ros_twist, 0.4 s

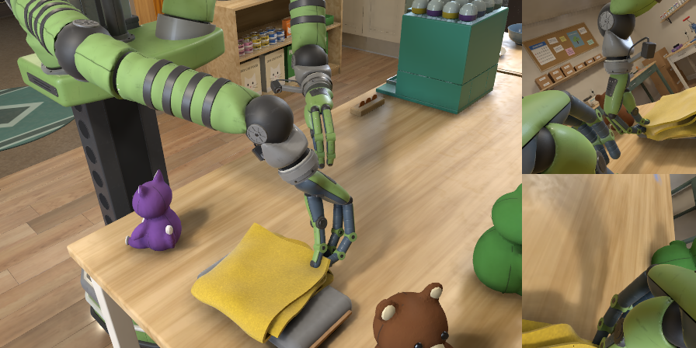R 896 -185 61, 27 -34 -90, 38 90 -22, 4, tips 14 27 146, 23 46 144, 6 46 144. L 750 -13 116, 43 -34 -84, -66 52 -55, 39, tips 15 -14 146, 23 -68 144, 6 -68 144. Camera 1297 -665 613, -64 56 -53, 69 72 -6

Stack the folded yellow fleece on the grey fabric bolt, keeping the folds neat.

right_twist: {linear: {x: 0.001, y: 0.001, z: 0.014}, angular: {x: 0.00, y: 0.00, z: 0.00}}
right_gripper: {position: 0.000}
right_thumb: {thumb_x: 0.000, thumb_y: 0.000, thumb_z: 0.000}
right_index: {index_x: 0.000, index_y: 0.000, index_z: 0.000}
right_middle: {middle_x: 0.000, middle_y: 0.000, middle_z: 0.000}
left_twist: {linear: {x: 0.000, y: 0.000, z: 0.000}, angular: {x: 0.00, y: 0.00, z: 0.00}}
left_gripper: {position: 0.038}
left_thumb: {thumb_x: 0.000, thumb_y: 0.000, thumb_z: 0.000}
left_index: {index_x: 0.000, index_y: 0.000, index_z: 0.000}
left_middle: {middle_x: 0.000, middle_y: 0.000, middle_z: 0.000}
